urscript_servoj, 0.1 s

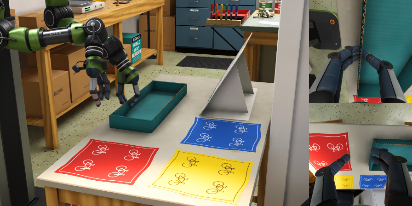R joints -20 -1 98 -41 -98 -80, 474 -161 136, 13 1 -99, -13 99 0, 49, tips 0 -34 145, 12 32 147, -12 33 146. L joints -24 -2 84 -20 -45 -149, 477 77 37, 0 0 -100, 100 -3 0, 0, tips 0 7 145, 12 -8 146, -12 -8 146. Torso joints 785. Base. Camera 1126 -1437 621, -32 89 -34, 94 33 -1
servoj([-0.3464, -0.0178, 1.7161, -0.7198, -1.7055, -1.4022]) # right
rq_move(155) # right
set_thumb([0.000, -0.034, 0.145]) # right
set_index([0.012, 0.032, 0.147]) # right
set_middle([-0.012, 0.033, 0.146]) # right
servoj([-0.4126, -0.0433, 1.4610, -0.3482, -0.7840, -2.5922]) # left
rq_move(255) # left
set_thumb([0.000, 0.007, 0.145]) # left
set_index([0.012, -0.008, 0.146]) # left
set_middle([-0.012, -0.008, 0.146]) # left
set_torso([0.785])
set_base([0.000, 0.000, 0.0000])

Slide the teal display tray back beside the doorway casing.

servoj([-0.3523, -0.0252, 1.7213, -0.7247, -1.6697, -1.4566]) # right
set_thumb([0.000, -0.034, 0.146]) # right
set_index([0.012, 0.033, 0.147]) # right
set_middle([-0.012, 0.033, 0.147]) # right
servoj([-0.4132, -0.0438, 1.4617, -0.3496, -0.7839, -2.5914]) # left
set_thumb([0.000, -0.001, 0.141]) # left
set_index([0.012, 0.000, 0.142]) # left
set_middle([-0.012, -0.001, 0.143]) # left
set_base([0.000, 0.000, -0.0002])
